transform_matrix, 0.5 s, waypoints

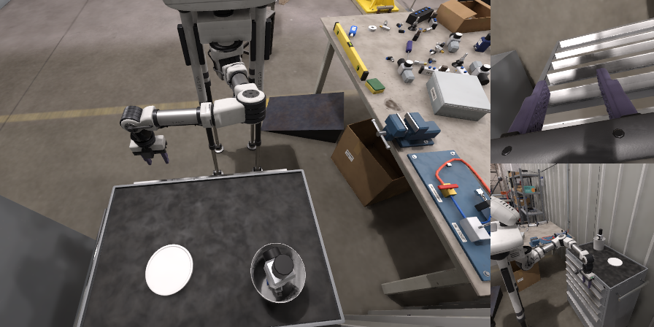R 606 -301 101, 0 -1 -100, 0 100 -1, 55. Camera 1127 2 819, -55 4 -83, 9 100 -2
matrix: -1.000 -0.001 0.001 0.606 -0.001 1.000 -0.008 -0.301 -0.001 -0.008 -1.000 0.101; gripper: 0.055

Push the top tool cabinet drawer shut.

matrix: -1.000 -0.001 -0.006 0.567 -0.001 1.000 -0.003 -0.299 0.006 -0.003 -1.000 0.177; gripper: 0.110
